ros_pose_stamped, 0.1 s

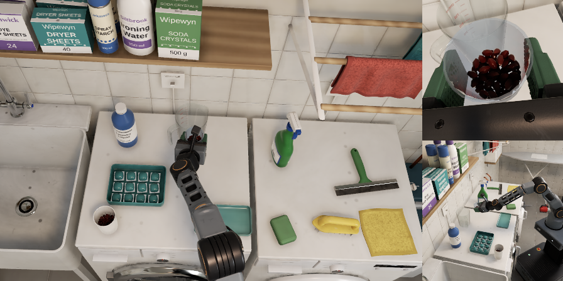R 618 -361 204, 53 -74 -41, -79 -61 8, 60. Camera 111 153 1424, 33 -39 -86, -69 -72 6
pose: {position: {x: 0.6182, y: -0.3612, z: 0.2035}, orientation: {x: 0.764, y: -0.349, z: 0.473, w: 0.268}}
gripper: {position: 0.0597}

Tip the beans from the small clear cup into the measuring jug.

pose: {position: {x: 0.6331, y: -0.4026, z: 0.2054}, orientation: {x: 0.766, y: -0.340, z: 0.467, w: 0.282}}
gripper: {position: 0.0570}
